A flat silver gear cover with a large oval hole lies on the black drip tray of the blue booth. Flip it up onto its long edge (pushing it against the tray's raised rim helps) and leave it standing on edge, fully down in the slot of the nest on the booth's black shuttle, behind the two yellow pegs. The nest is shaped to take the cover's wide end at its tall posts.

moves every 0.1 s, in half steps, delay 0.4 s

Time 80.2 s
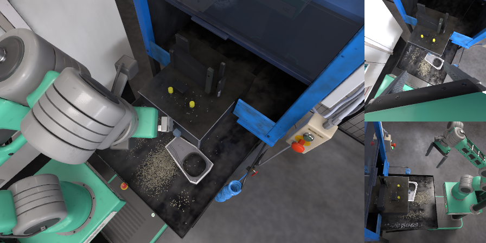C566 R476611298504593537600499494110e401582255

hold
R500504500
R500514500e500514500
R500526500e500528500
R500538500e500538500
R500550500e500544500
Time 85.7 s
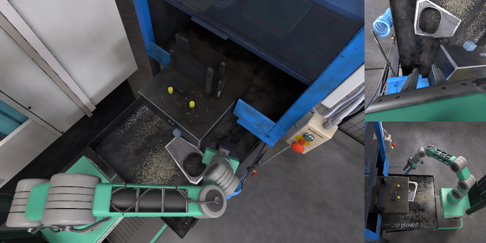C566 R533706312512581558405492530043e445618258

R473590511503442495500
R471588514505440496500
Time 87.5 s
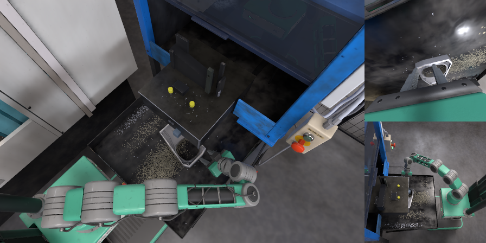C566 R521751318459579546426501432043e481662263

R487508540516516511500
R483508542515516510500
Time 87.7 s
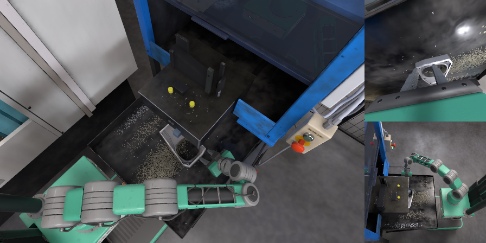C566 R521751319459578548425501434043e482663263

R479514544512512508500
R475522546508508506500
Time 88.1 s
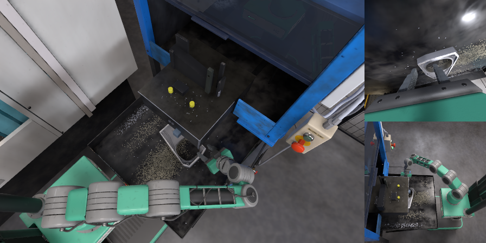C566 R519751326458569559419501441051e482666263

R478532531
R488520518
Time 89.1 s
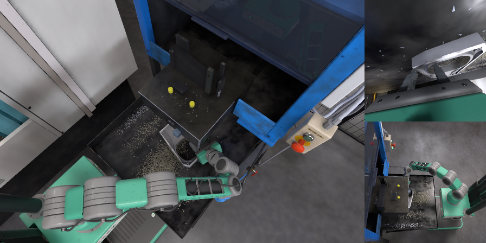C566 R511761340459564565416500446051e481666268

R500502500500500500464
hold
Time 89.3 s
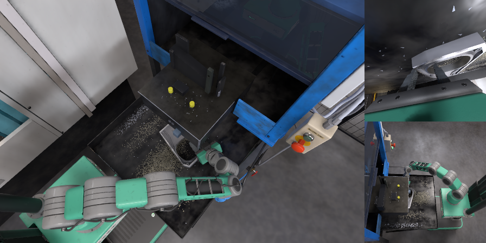C566 R511760340459564565416500446049e481666269

hold
hold
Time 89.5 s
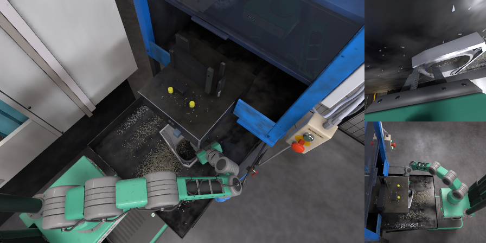C566 R511760340459564565416500446036e481665269

hold
R510492482505498493500
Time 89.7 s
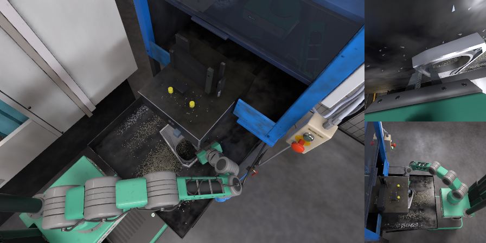C566 R511760340459564565416500446022e481666269

R519484462506498487500
R524470441513496477500
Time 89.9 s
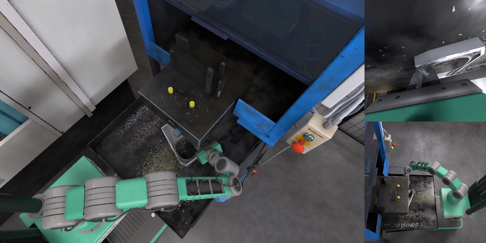C566 R511760340459564565416500446021e481666269

R520462432518494471500
R511458435519492469500
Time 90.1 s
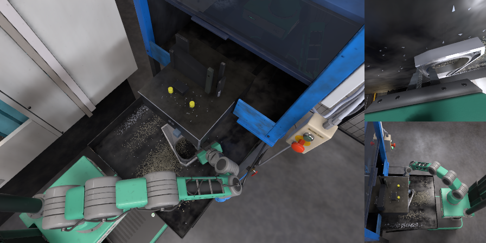C566 R511760339459564565416501446021e481665269

R497462447517492468500
R485464458519492469500
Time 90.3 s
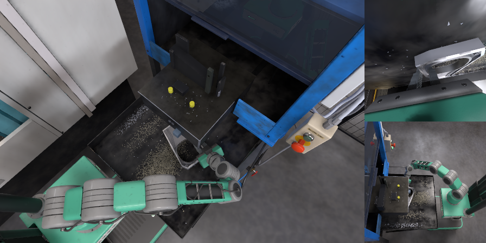C566 R514758334462564567417508445021e481663266

R477462462520490468500
R469464467522490469500
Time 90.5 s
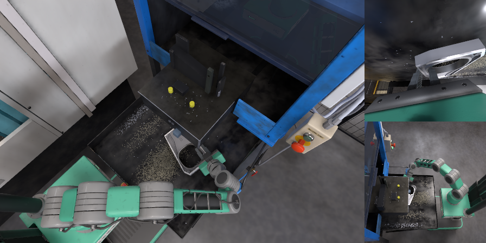C566 R516753325470563572420525445021e478654258

R460466473522490469500
R456468479522492469500
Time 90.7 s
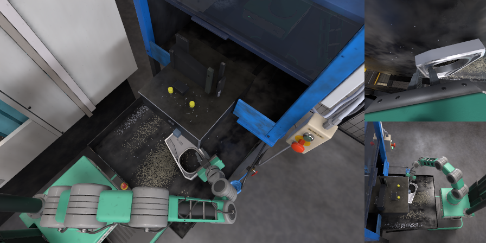C566 R515749321476561575425538445020e474649254

R454470483523492470500
R452474489522492471500
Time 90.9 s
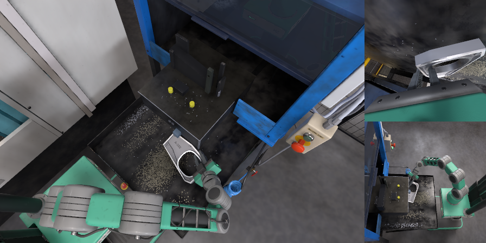C566 R512745317481558579433551446020e470644251

R450474495524492473500
R443464505523492474500
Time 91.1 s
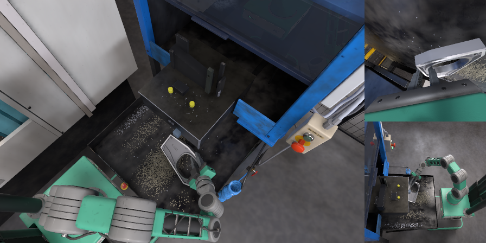C566 R508742315484554582439560448020e468642249

R436448512519492479500
R436426519515492486500
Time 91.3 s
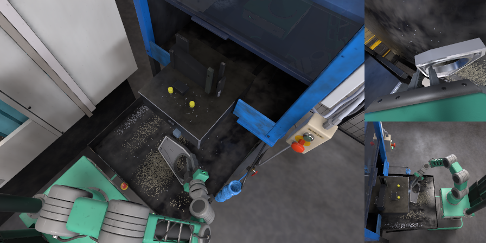C566 R503739313488549586448571452020e464639246

R440412524508492491500
R450402534503494495500
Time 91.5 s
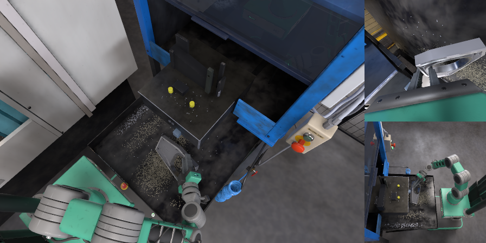C566 R496735313491542590459581458020e460637244

R460400540501494498500
R469400544501496498500
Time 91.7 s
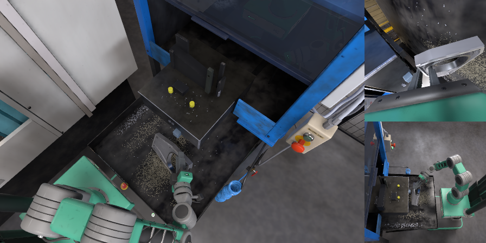C566 R489728315492538592466586461020e454632244

R474400548501498498500
R475400551501498498500
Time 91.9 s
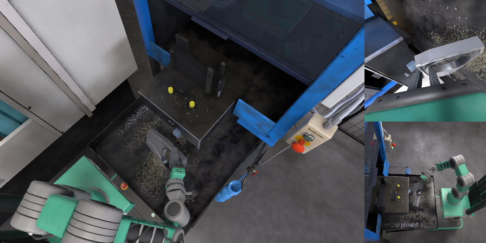C566 R483718319491538592469587462020e446624247

R478402550501498498500
R484402552
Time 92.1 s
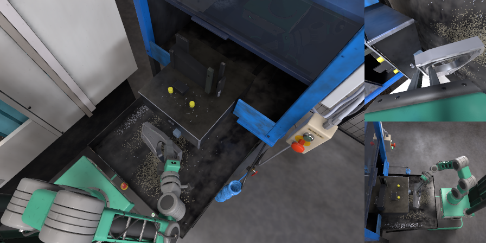C566 R480707323490538592470587461020e439617251

R489400555504500498500
R497402557507500497500
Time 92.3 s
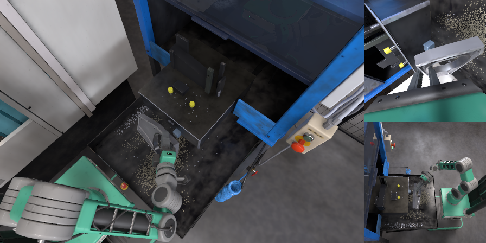C566 R478699328490538592471587461020e434615253

R504402558509500497500
R511402561511500498500
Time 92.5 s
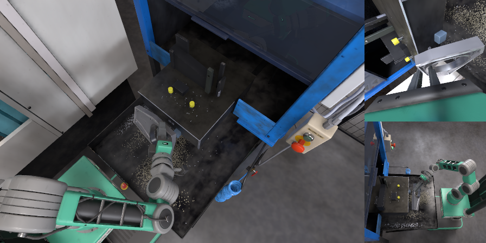C566 R475689333490538592472588460020e426610256

R517400563514498497500
R528406565518498495500
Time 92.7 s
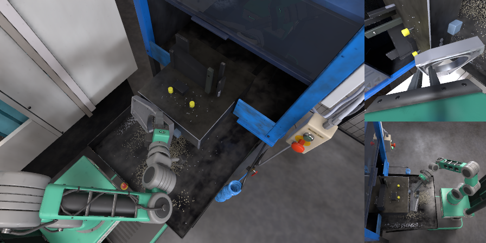C566 R474679339491538592473588461020e420607257

R536412568521498495500
R547422573523496494500
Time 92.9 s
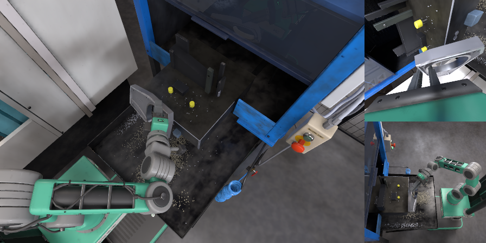C566 R475669346491535593474590464020e416606258

R558432579526496491500
R565442581527496489500
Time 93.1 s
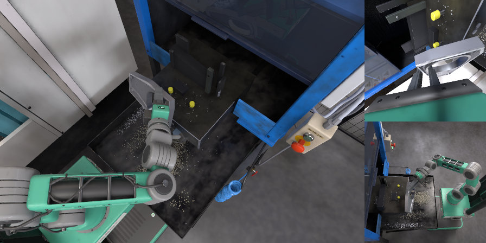C566 R478656354491529595477592470020e417605259

R565448581527498489500
R572458579528498488500
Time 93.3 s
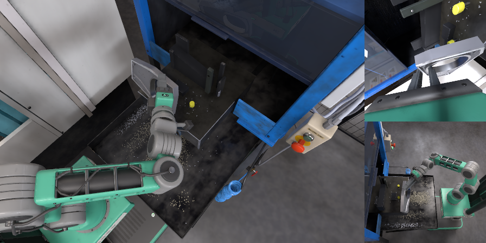C566 R482648362489522597479595477020e422606261

R577470572528498488500
R568486556524498490500
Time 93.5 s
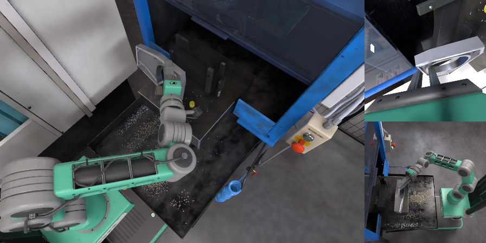C566 R487643369489515598483597483020e427607263

R548496540517500492500
R525498520
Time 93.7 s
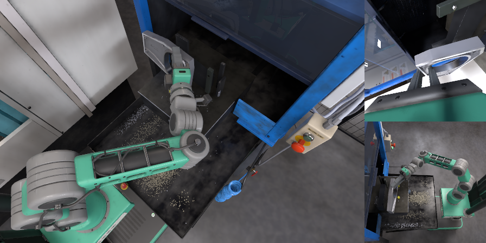C566 R496637379487505599489599494020e440612269

R511498505
hold
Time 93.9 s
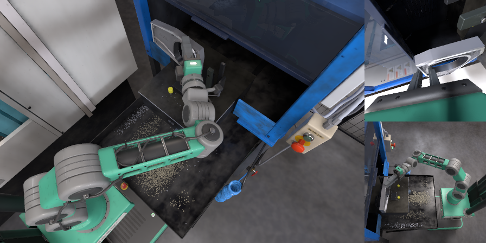C566 R503636386486497599493600502020e449618274

R502498501503500499500
Re503492502
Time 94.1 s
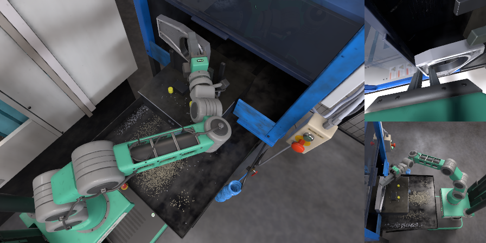C566 R506636389486494599495600505020e452621276

R500498500
R498498499503500502500
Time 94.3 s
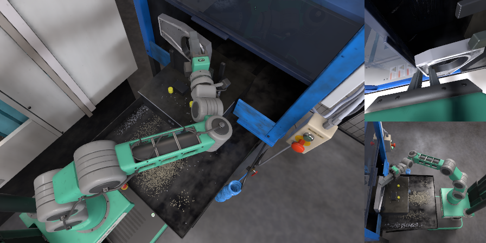C566 R506636388487494599495600505020e452621276

hold
R500498500
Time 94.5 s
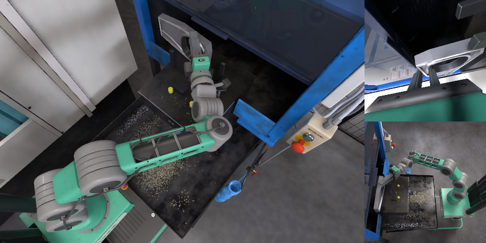C566 R506636389486494599495600506020e452621276

hold
hold
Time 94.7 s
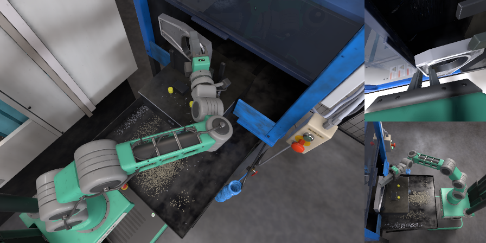C566 R506636389486493599495600506020e453620276

hold
R501496498
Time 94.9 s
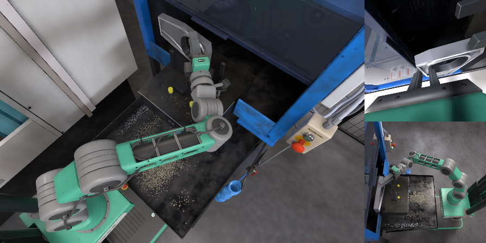C566 R506636389486493599495600506020e453621276

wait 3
R502498501
R503500502500498500500
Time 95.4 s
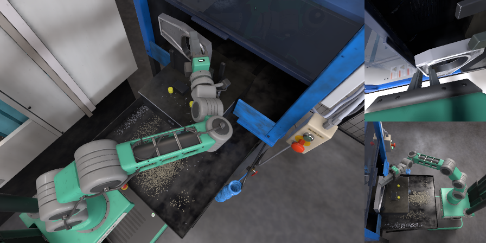C566 R506636388486493599495600506020e453621276

R505500503498496499500
R508502503497496501500
R507502500499496502500
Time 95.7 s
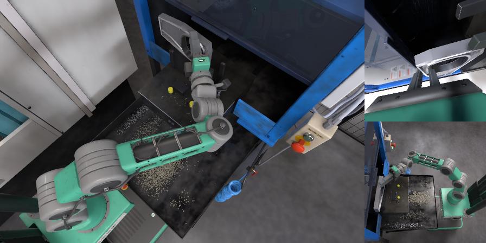C566 R507636388487493599495600506020e453621276

R507502497500496500500
R506502495500498500500
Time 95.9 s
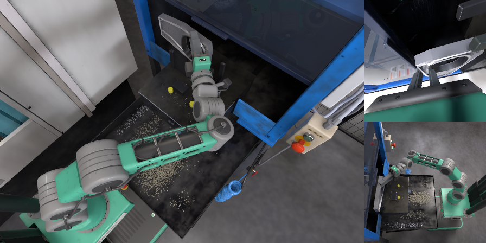C566 R507636389485495599495600505020e454622276

R507500493
R507500493
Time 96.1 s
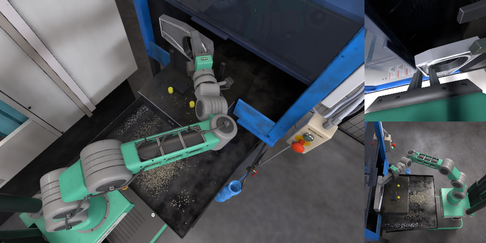C566 R508636389484496599495600504020e455622276

R507500493
R507502493
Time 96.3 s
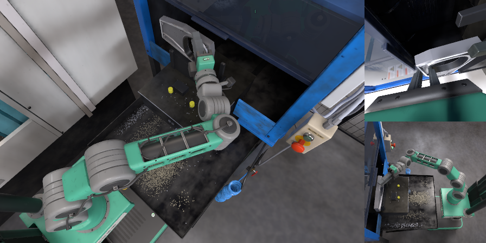C566 R509637389482496598496600503020e457624277

R506502492
R507502490
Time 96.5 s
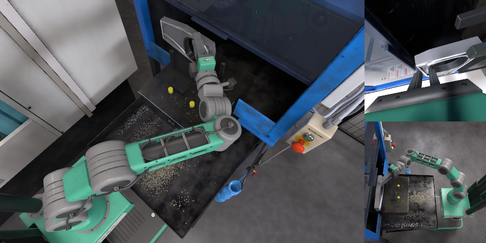C566 R509637388482497598496600503020e457624277

R505502489502502501500
R506502492
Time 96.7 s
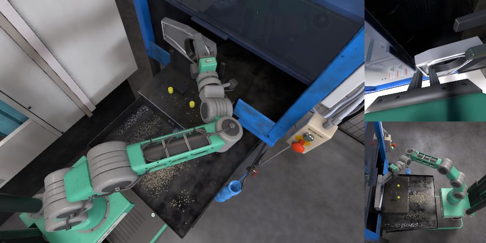C566 R510637387482497598495600503020e458624276

R506500492
R507500490
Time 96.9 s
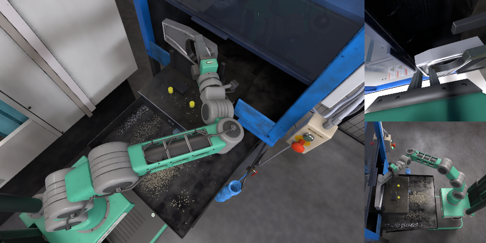C566 R511638386482497598495600503020e458625276

R507502490
R507502493
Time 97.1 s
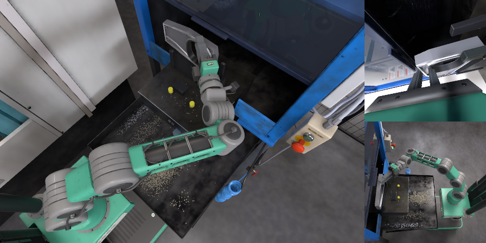C566 R512638385483496598496600503020e459625276

R507504493
R507504493
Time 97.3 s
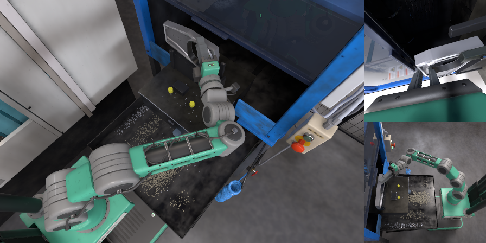C566 R512639385483496598496600503020e459626275

R507506493
R506504495
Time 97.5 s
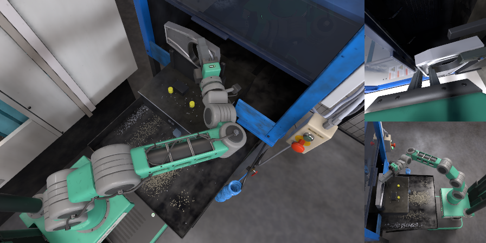C566 R513639384483496598496600503020e460626275

R505504493502502501500
R505504493
